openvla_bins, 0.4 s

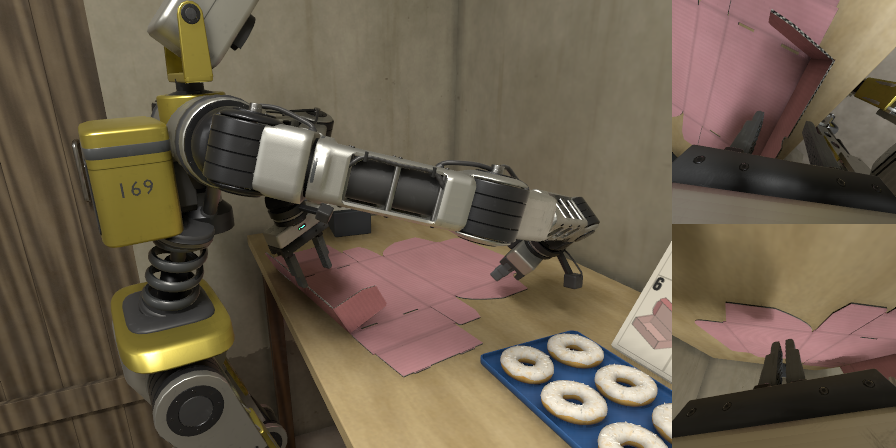R 329 97 949, -30 50 81, -69 47 -55, 7. L -43 92 917, 32 85 43, -69 52 -50, 55. Base. Camera 477, -5 -95 -32

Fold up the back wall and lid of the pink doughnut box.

131 139 124 152 148 175 23 124 140 127 138 158 153 116 128 128 128
